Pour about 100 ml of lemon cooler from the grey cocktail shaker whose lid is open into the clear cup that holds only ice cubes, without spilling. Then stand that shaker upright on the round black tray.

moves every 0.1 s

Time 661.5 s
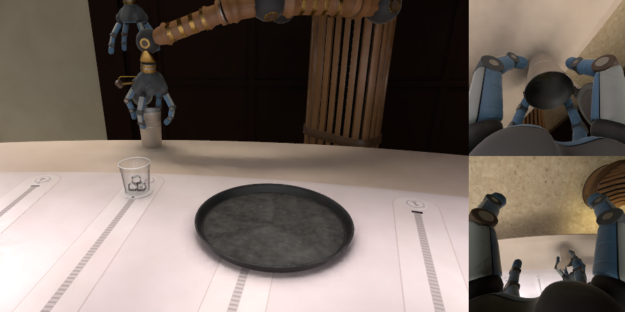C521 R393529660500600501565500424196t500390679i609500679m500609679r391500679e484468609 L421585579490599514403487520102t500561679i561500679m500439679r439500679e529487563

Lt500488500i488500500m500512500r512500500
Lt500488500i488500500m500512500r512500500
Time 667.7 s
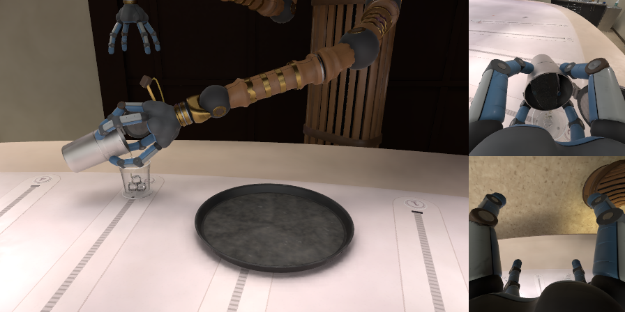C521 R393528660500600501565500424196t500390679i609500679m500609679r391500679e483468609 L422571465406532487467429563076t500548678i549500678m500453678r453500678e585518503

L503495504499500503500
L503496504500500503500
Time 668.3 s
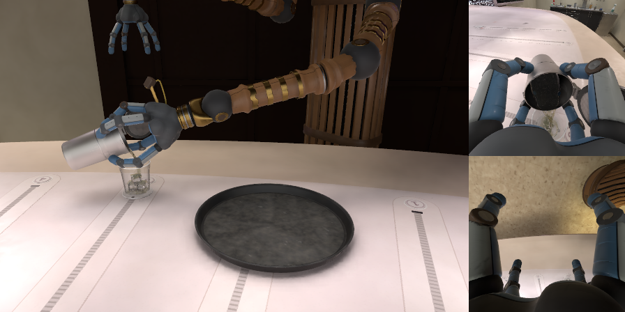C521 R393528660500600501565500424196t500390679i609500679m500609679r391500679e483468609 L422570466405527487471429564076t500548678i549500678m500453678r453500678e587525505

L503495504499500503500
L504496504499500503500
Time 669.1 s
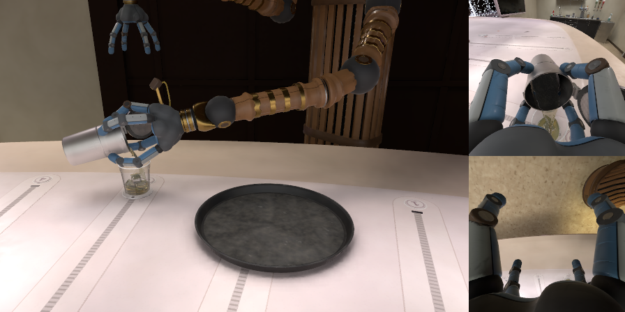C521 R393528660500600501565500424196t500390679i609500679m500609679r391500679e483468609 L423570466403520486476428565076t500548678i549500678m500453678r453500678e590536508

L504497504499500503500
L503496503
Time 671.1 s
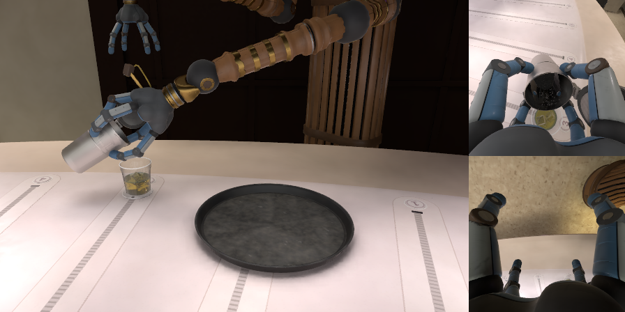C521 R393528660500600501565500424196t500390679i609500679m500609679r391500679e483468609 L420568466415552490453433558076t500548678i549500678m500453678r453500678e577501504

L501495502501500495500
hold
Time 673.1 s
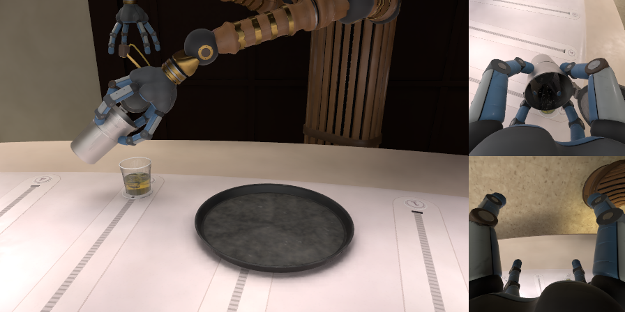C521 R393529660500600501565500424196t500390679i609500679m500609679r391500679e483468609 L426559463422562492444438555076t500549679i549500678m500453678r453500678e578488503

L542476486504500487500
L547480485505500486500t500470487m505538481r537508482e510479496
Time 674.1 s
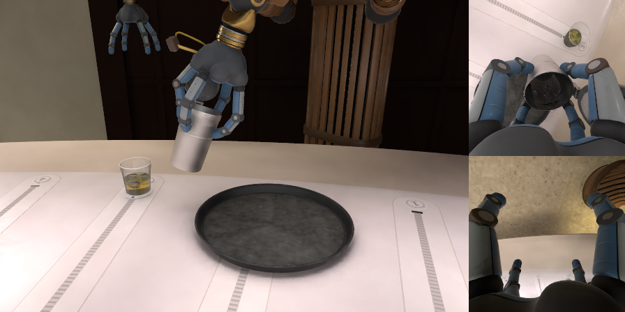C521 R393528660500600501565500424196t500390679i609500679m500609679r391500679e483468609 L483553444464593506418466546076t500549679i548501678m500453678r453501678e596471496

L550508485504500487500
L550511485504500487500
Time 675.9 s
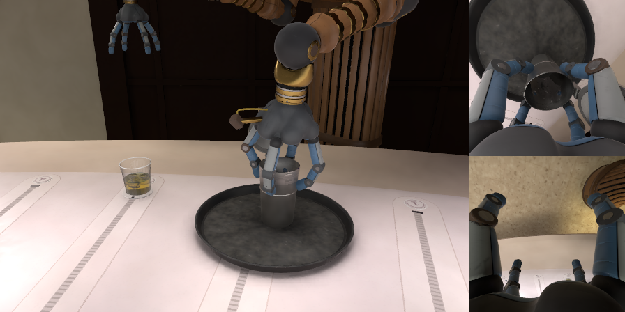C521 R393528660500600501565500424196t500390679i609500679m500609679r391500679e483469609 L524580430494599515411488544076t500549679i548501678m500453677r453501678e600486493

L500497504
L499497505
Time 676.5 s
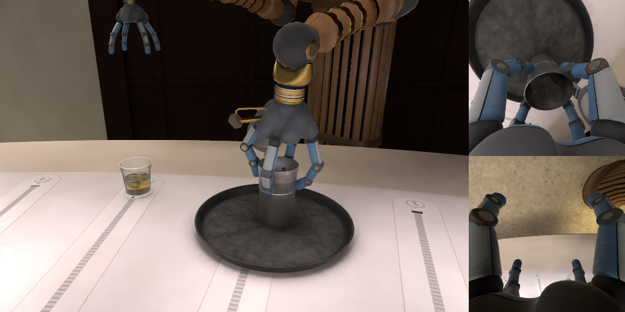C521 R393528660500600501565500424196t500390679i609500679m500609679r391500679e483469609 L523580431494599515411488544076t500549679i548501678m500453678r453501678e601485493

Lt500498500i497500500m500502500r502500500
Lt500501500i501500500m500499500r499500500
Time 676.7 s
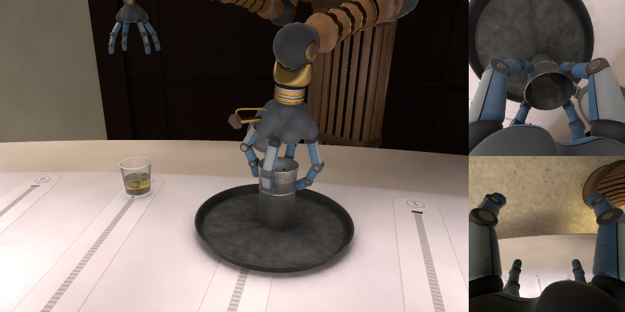C521 R393528660500600501565500424196t500390679i609500679m500609679r391500679e483469609 L523580431494599515411488544079t500550679i549501679m499452678r451501679e600486493

L501498503t500501500i501500500m501499500r499500500
Lt500501500i501500500m501499500r499500500
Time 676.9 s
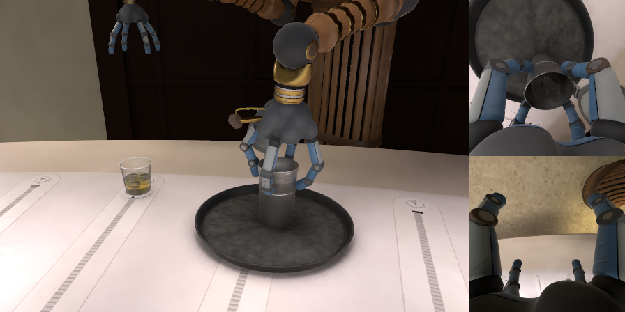C521 R393528660500600501565500424196t500390679i609500679m500609679r391500679e483469609 L523580431494599515411488544081t500552679i551501679m500451678r450501679e601486493

L501499502t500502500i502500500m501498500r499500500
Lt500508500i508500500m500491500r492500500
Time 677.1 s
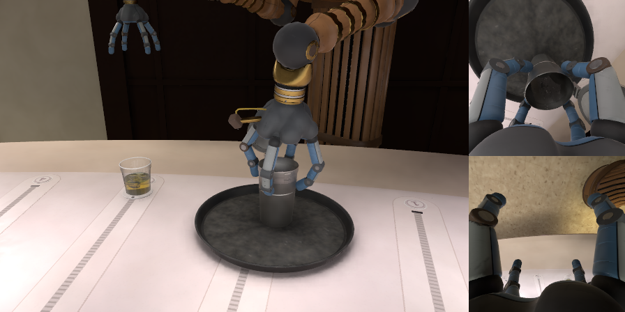C521 R393528660500600501565500424196t500390679i609500679m500609679r391500679e483469609 L523580431494599515411488544083t500552679i551501679m500450678r449501679e600486493

L501497503t500513499i513499500m500485500r484500499
L501494502t500515500i516499500m500482501r482500500
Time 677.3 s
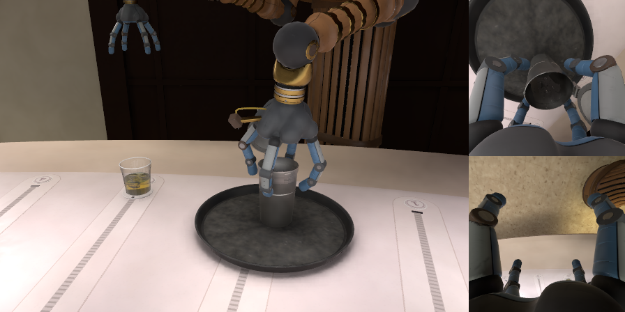C521 R393528660500600501565500424196t500390679i609500679m500609679r391500679e483469609 L523580431494599515411488544103t500563679i561500679m500440678r439501679e601486493

L501490501t500510500r488500500
L501486501
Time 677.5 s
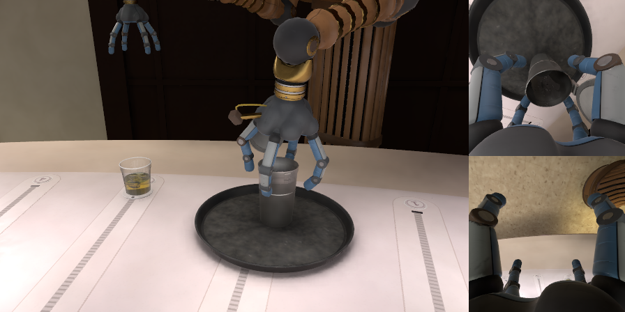C521 R393528660500600501565500424196t500390679i609500679m500609679r391500679e483469609 L523577431494599515411488544118t500569679i568500679m500432679r431501679e601485493

L502482500
L503474498
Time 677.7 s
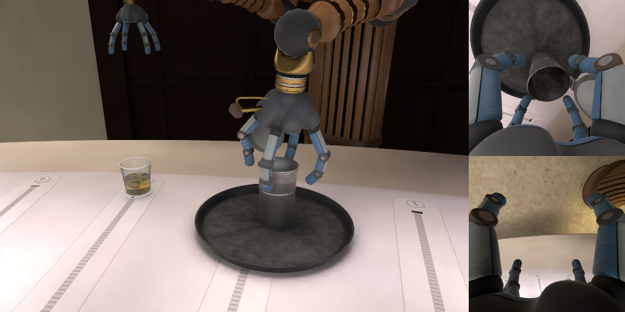C521 R393528660500600501565500424196t500390679i609500679m500609679r391500679e483469609 L524573430494599515411488544120t500570679i569500679m500431679r431501679e601483493

L503467497
L503461497
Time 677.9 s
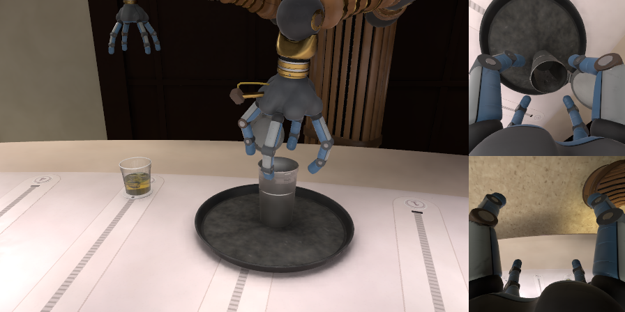C521 R393528660500600501565500424196t500390679i609500679m500609679r391500679e483469609 L524566429494599515411488544120t500570679i569500679m500430679r431501679e601480493

L502457497e480490507
L502453496
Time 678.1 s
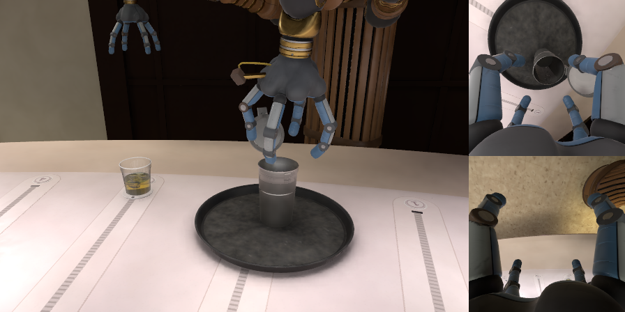C521 R393528660500600501565500424196t500390679i609500679m500609679r391500679e483470609 L525556427494599515411488544120t500570679i569500679m500430679r431501679e600476494

L503451498
L507453500
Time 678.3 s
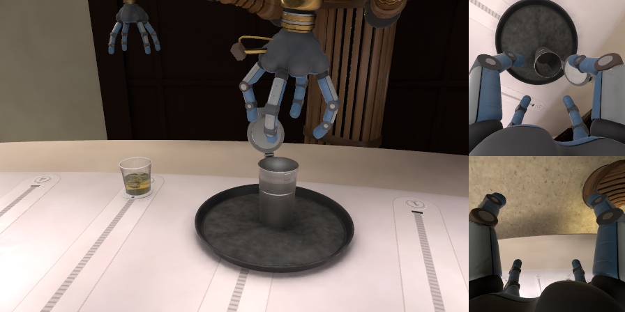C521 R393528660500600501565500424196t500390679i609500679m500609679r391500679e483470609 L525547426494599515411488544120t500570679i569500679m500430679r431501679e599472495

L510457504
L514466513e509479501
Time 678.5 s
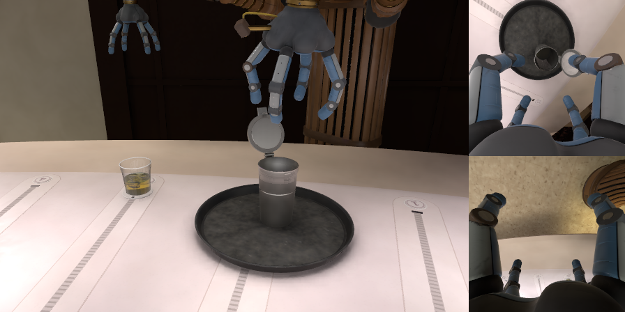C521 R393528660500600501565500424196t500390679i609500679m500609679r391500679e483470609 L526538426494599515411488544120t500570679i569500679m500430679r431501679e601467495

L517477520
L516486521
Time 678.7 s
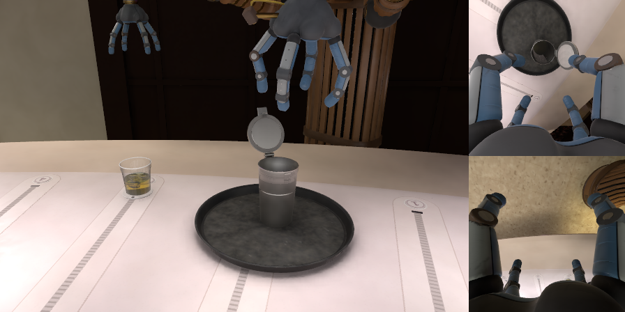C521 R393528660500600501565500424196t500390679i609500679m500609679r391500679e483470609 L531532431494599514411488544120t500570679i569500679m500430679r430501679e609460495

L513492519501500500500
R500500501 L508496514e509501497
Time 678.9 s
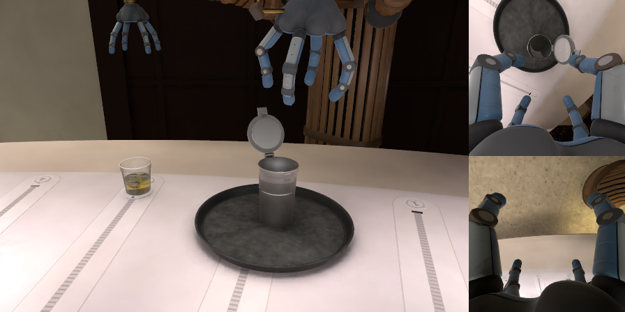C521 R393528660500600501565500424196t500390679i609500679m500609679r391500679e483470609 L534531435494599515411488544120t500570679i569500679m500430679r430501679e615456495

L504497508
L502499505
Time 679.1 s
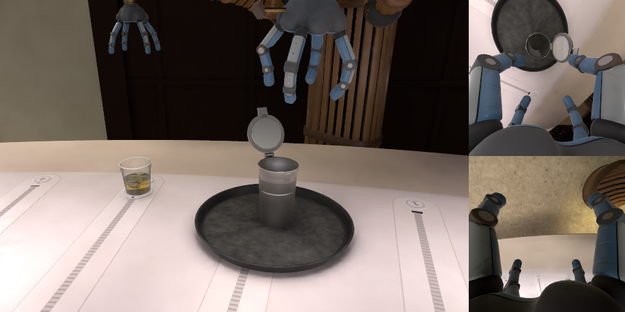C521 R393528660500600501565500424196t500390679i609500679m500609679r391500679e483470609 L534531436494599515411488544120t500570679i569500679m500430679r430501679e617455495

hold
hold
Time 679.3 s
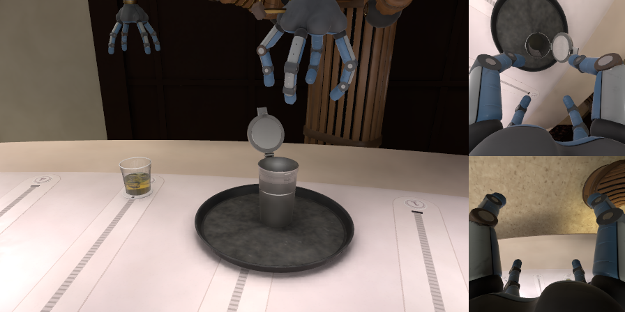C521 R393528660500600501565500424196t500390679i609500679m500609679r391500679e483470609 L534531436494599515411488544120t500570679i569500679m500430679r430501679e618455495

hold
hold
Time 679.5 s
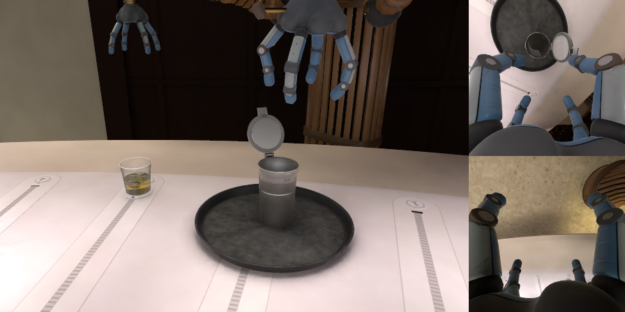C521 R393528660500600501565500424196t500390679i609500679m500609679r391500679e483470609 L534531436494599515411488544120t500570679i569500679m500430679r430501679e618455495

hold
hold
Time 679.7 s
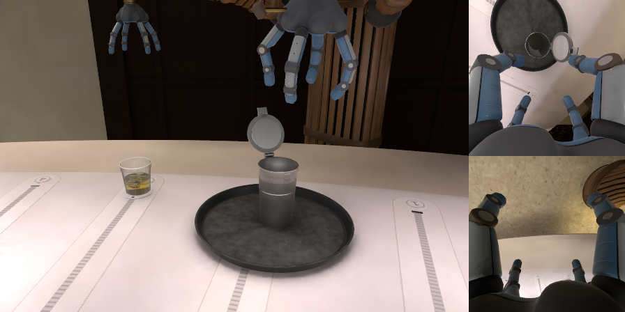C521 R393528660500600501565500424196t500390679i609500679m500609679r391500679e483470609 L534530436494599515411488544120t500570679i569500679m500430679r430501679e618455495

hold
hold
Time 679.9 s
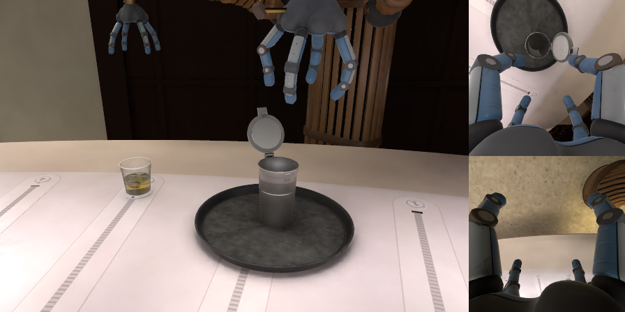C521 R393528660500600501565500424196t500390679i609500679m500609679r391500679e483470609 L534531436494599515411488544120t500570679i569500679m500430679r430501679e618455495

hold
hold
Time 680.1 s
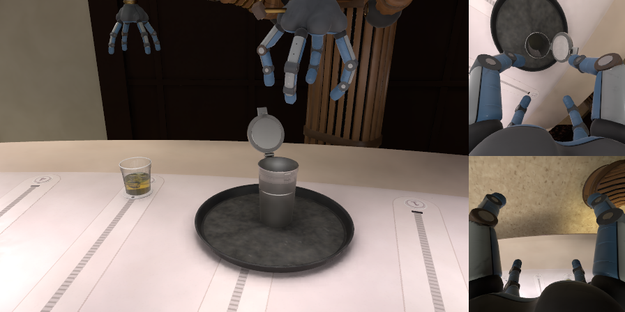C521 R393528660500600501565500424196t500390679i609500679m500609679r391500679e483470609 L534531436494599515411488544120t500570679i569500679m500430679r430501679e618455495

hold
hold
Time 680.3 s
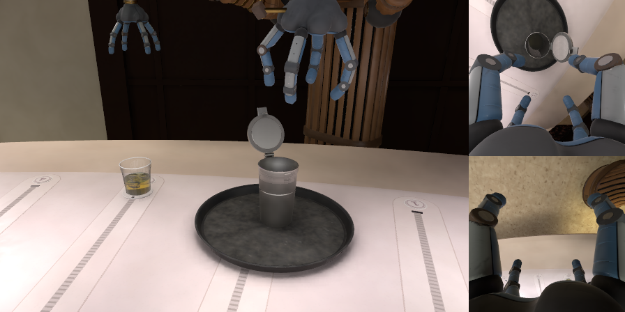C521 R393528660500600501565500424196t500390679i609500679m500609679r391500679e483470609 L534531436494599515411488544120t500570679i569500679m500430679r430501679e618455495

hold
hold
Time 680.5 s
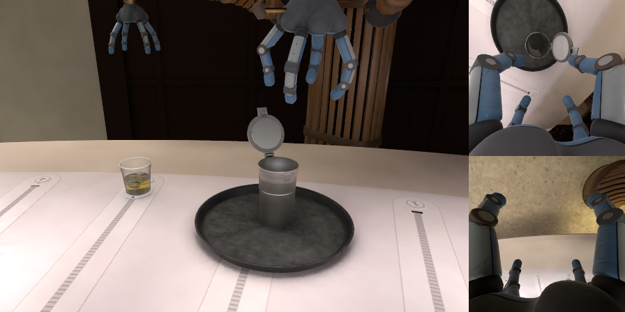C521 R393528660500600501565500424196t500390679i609500679m500609679r391500679e483470609 L534531436494599515411488544120t500570679i569500679m500430679r430501679e618455495

done
